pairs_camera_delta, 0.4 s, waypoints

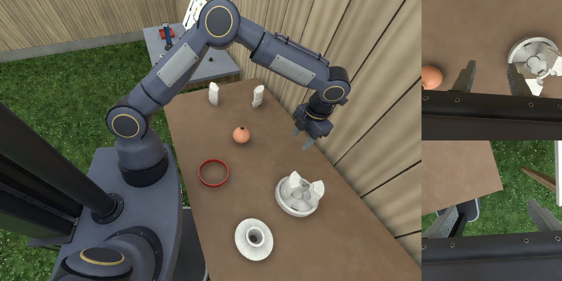R 135 423 207, 1 62 79, 8 78 -61, 110. L 308 -2 644, 2 62 79, 31 74 -59, 49. Base. Camera 681, -2 -62 -79

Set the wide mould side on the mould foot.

R: position x=+0 y=+0 z=+0 rotation rx=+0.0 ry=+0.1 rz=+0.0 | L: position x=-15 y=-47 z=+37 rotation rx=+0.3 ry=+13.3 rz=+17.2 | base forward=+0 left=+0 turn_left=+0.0
